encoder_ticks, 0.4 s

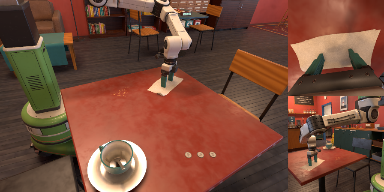R joints 4 83 112 90 -83 -68 -42, 631 -358 754, 0 0 -100, 82 57 0, 78. Torso joints 360. Camera 197 -1070 1249, 31 75 -59, 93 -36 3
2091,2995,3319,3074,1108,1270,1573,78,360

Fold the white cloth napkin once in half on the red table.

2039,3004,3338,3139,1126,1281,1738,78,360
